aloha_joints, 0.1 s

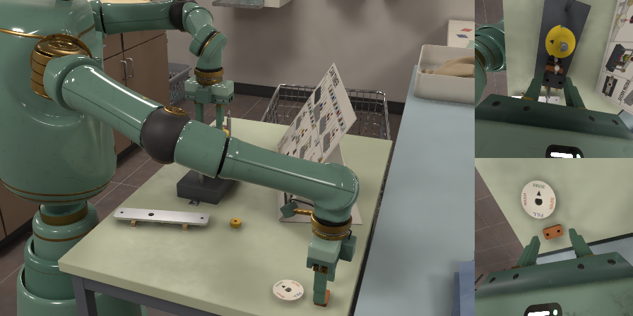R joints 84 58 -94 44 -109 88 -3, 517 -588 32, 0 0 -100, 60 80 0, 58. L joints 103 -7 -93 87 128 -104 3, 392 -112 165, 0 0 -100, 84 -55 0, 40. Torso joints 308. Base. Camera 189 -1278 662, 20 87 -44, 97 -23 0
[1.794, -0.114, -1.630, 1.515, 2.227, -1.822, 0.047, 0.36, 1.472, 1.014, -1.641, 0.776, -1.909, 1.531, -0.050, 0.53, 0.308, 0.000, 0.000, 0.000]

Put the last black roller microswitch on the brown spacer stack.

[1.787, -0.111, -1.633, 1.517, 2.219, -1.817, 0.045, 0.26, 1.472, 1.014, -1.641, 0.775, -1.909, 1.531, -0.050, 0.53, 0.308, 0.000, 0.000, 0.000]
